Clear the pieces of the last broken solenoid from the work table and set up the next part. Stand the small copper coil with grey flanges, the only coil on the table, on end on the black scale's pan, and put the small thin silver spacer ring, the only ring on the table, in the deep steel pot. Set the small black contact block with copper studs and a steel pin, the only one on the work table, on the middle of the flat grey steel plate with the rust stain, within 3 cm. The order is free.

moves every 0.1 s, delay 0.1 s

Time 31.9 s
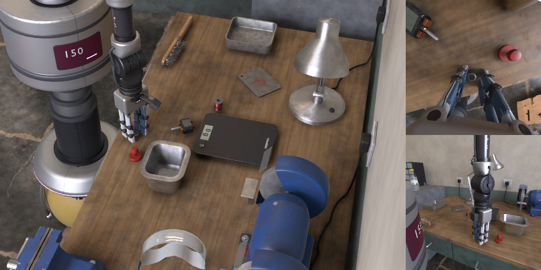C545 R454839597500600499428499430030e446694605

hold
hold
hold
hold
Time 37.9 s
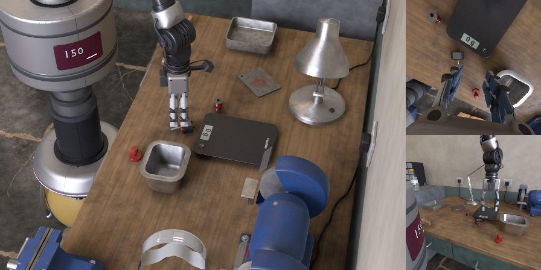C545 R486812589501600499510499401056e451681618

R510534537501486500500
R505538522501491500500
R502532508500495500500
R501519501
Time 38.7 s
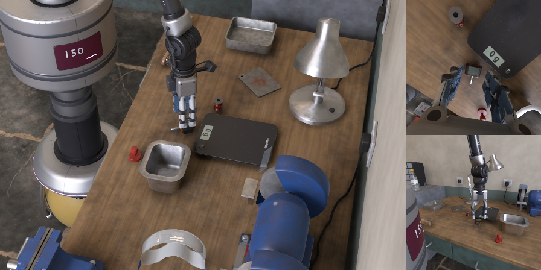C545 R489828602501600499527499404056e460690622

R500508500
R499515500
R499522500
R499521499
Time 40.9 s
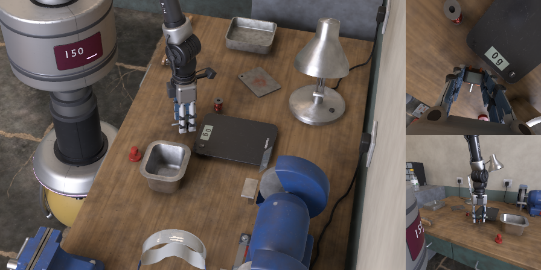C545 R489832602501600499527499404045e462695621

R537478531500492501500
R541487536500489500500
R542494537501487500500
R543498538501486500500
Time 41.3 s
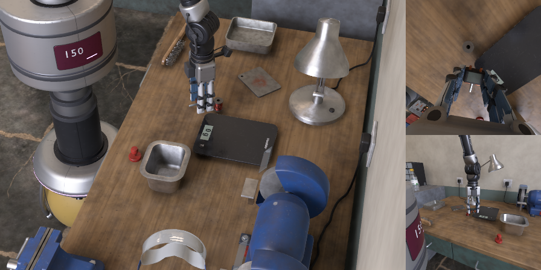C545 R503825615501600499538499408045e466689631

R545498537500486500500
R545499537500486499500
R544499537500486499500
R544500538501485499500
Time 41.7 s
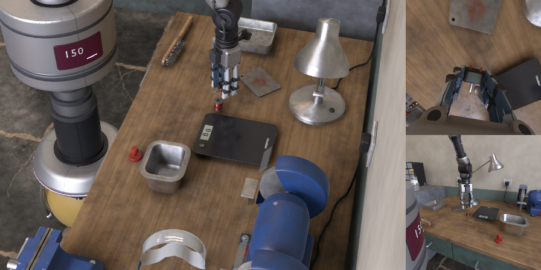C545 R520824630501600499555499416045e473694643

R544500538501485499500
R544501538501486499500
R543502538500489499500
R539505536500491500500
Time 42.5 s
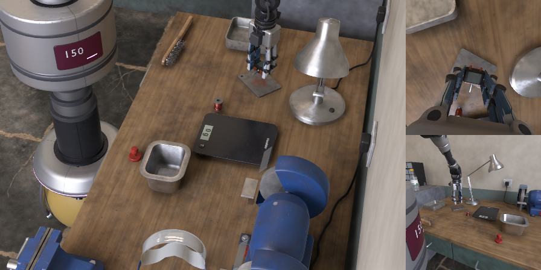C545 R547828655501600500575499433045e483713660

hold
hold
hold
hold
R500509499
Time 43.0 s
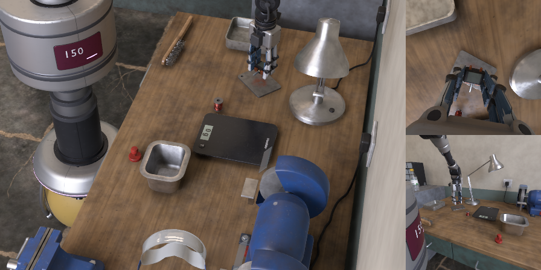C545 R547829655501600500575499433045e483714661

R500518499
R499521499
R500516500
R499508500
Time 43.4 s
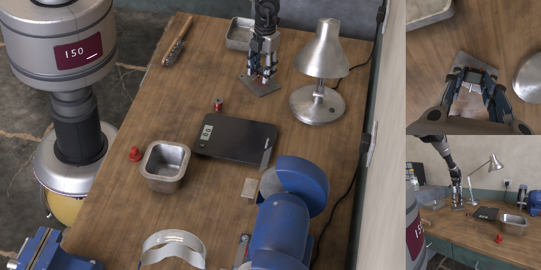C545 R547834655501600500574499433045e484719660

hold
R500500500
hold
hold
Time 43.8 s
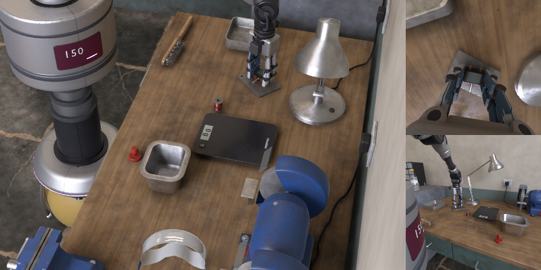C545 R547836655501600500574499433045e484721660

R500500500500500500517
hold
hold
hold
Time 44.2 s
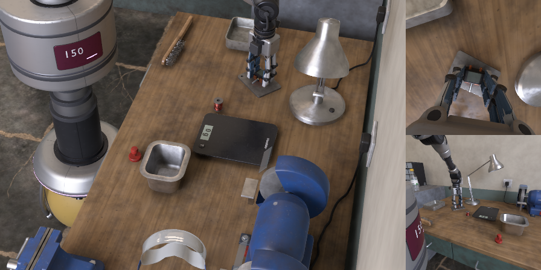C545 R547836655501600500574499433050e484721660

hold
hold
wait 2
R499490499
R496478498500499500500
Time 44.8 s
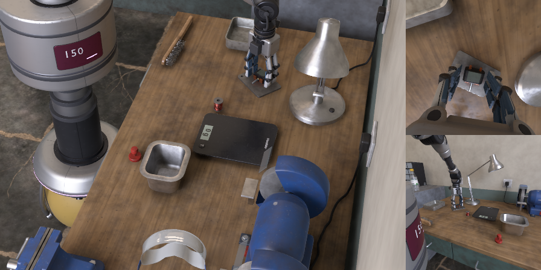C545 R547836655501600500574499433062e484721660

R488469490500498500500
R478470482500496500488
R471478474500491501500
R468487471500486501500
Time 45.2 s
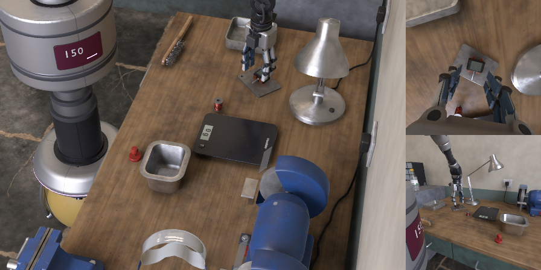C545 R544828652502600499576498435062e482708658

R467495470500483501500
R467498470500482500500
R467500471500481501500
R467500472500481501500
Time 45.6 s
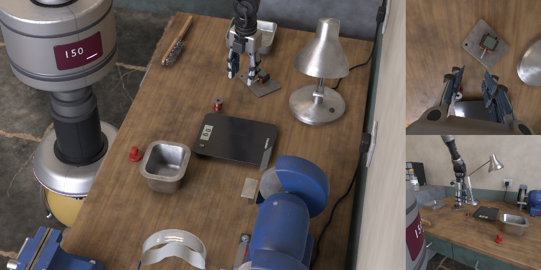C545 R530823639502600500588498453050e477698651

R468501471500483501500
R469502471500485500500
R473506476500489500500
R480509483
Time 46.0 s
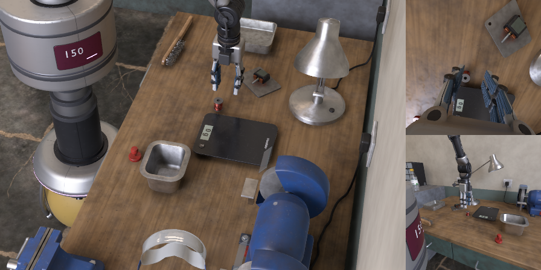C545 R518823627501600501597499475050e473693643

R489508491
hold
hold
hold
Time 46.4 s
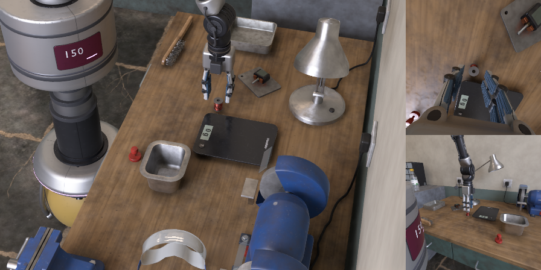C545 R513826623501600501598499480050e472693639

R500509500
R500518500
R500525500
R502524500
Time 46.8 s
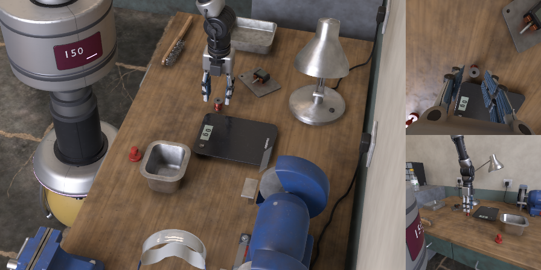C545 R512829623501600501598499480050e473696639

R501521501
R501516500
R500509500
hold
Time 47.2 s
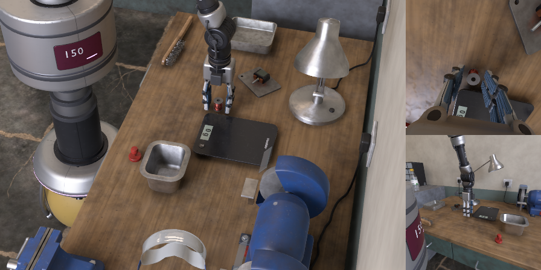C545 R513837623501600501598499480050e475703638

hold
hold
R500500500500500500468
hold
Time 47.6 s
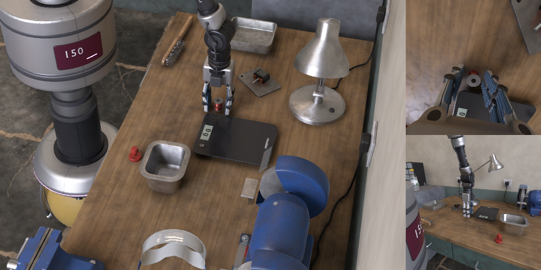C545 R513838623501600501598499480050e475703638

hold
hold
hold
hold
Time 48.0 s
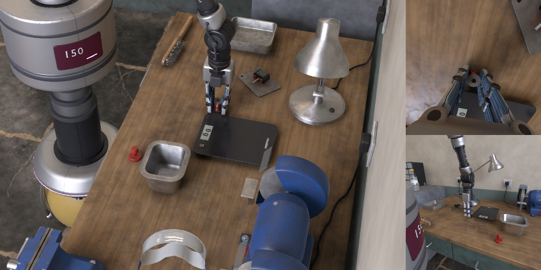C545 R513838623501600501598499480028e475704638

hold
hold
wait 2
R501489499
R501477496
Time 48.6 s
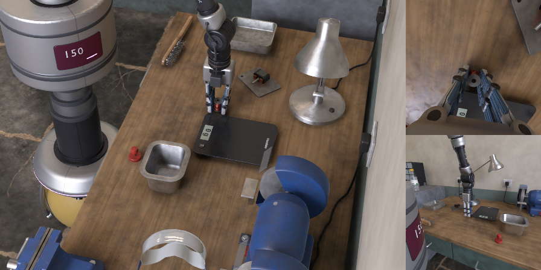C545 R513838623501600501598499480027e475704638

R505467487500502500500
R507467477500504501500
R513474465500507500500
R517483456500510500500
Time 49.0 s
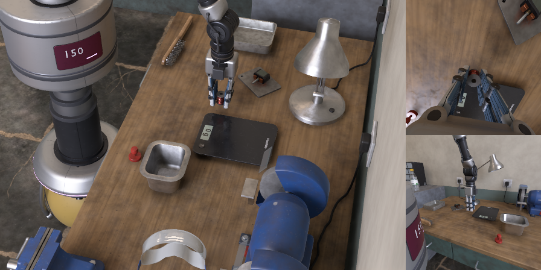C545 R515828618501600500597499477027e472697637

R519493452500511500500
R521499452500511500500
R520502455499510500500
R519503458499509500500
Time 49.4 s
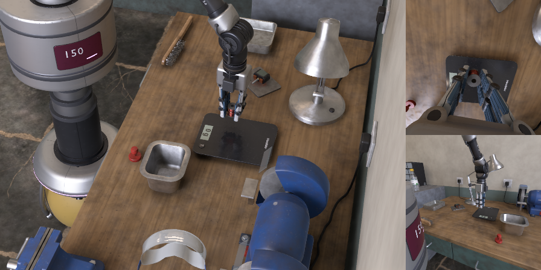C545 R523824599501600501593500462027e471703629

R515506467499506499500
R511509477
R506507488
hold
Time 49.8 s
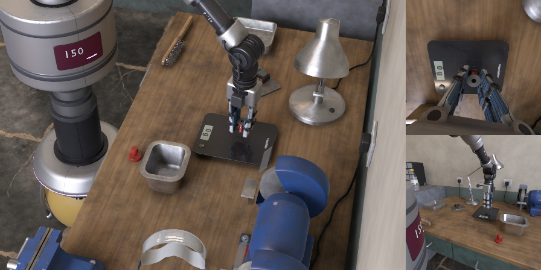C545 R529826587501600500590499456027e471716623

hold
hold
hold
R500509500
R500518500
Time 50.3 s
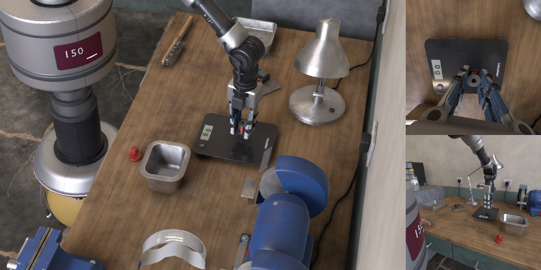C545 R529826587501600500590499456027e471718623

R500521500
R501515500500500500500
R501507500
R500503500
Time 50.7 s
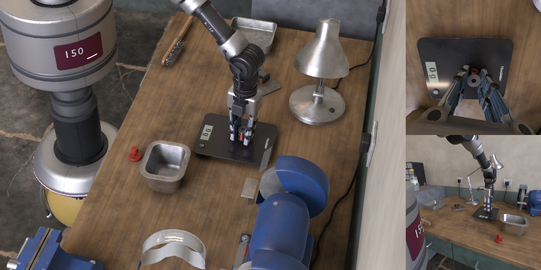C545 R529833586501600500590499456027e472724622

hold
hold
hold
R500500500500500500518
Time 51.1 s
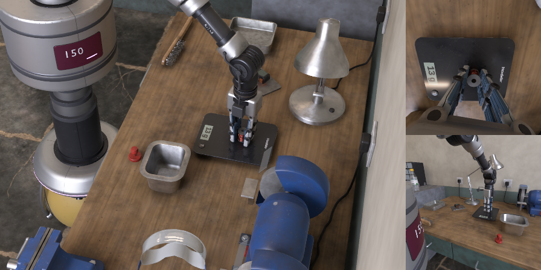C545 R529834586501600500590499456027e472725622

hold
hold
hold
hold
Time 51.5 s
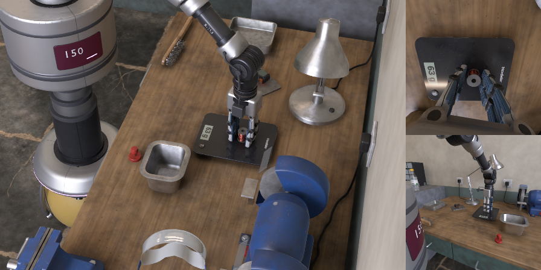C545 R529834586501600500590499456043e472725622

hold
hold
hold
R501488500
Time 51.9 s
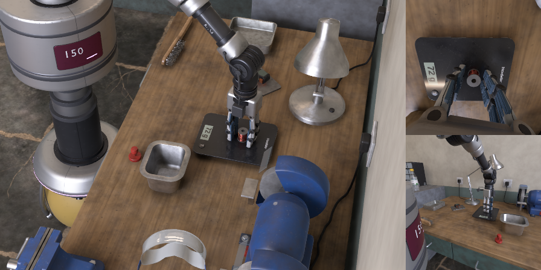C545 R529834586501600500590499456046e472725622

R501476500500500500510
R502466500
R500465501500500500518
R501466501
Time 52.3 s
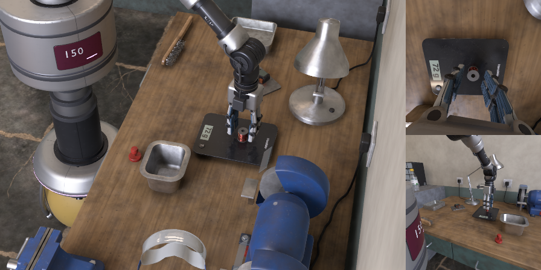C545 R529826587501600500590499456054e471718623

R501468501500500500513
R500470500
R500473499
R499483499
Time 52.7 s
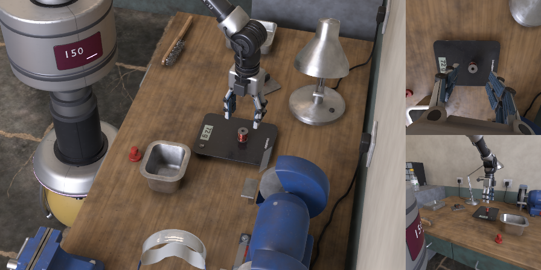C545 R530813587502600500590498456074e470708624

hold
hold
hold
hold
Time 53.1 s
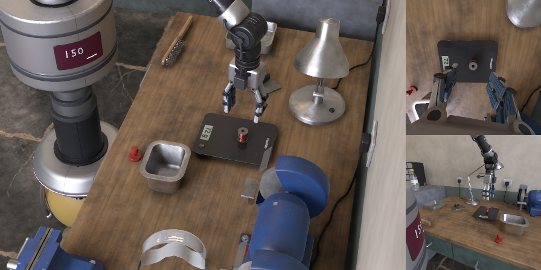C545 R529809587502600500590499456075e469705624

hold
hold
hold
hold
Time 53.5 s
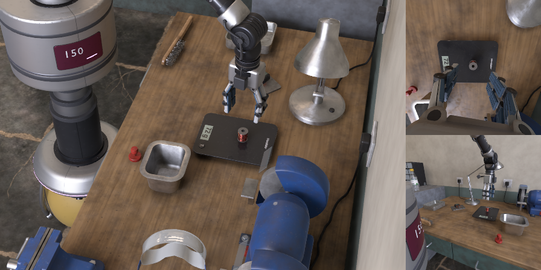C545 R529809587501600500590499456075e469705624

hold
hold
hold
hold
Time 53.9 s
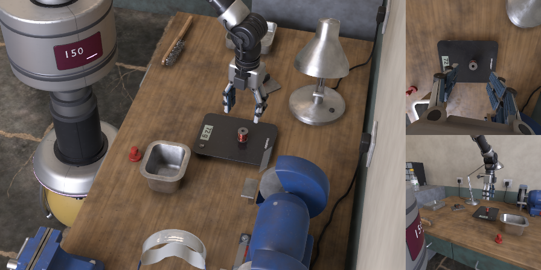C545 R529809587501600500590499456075e469705624

done
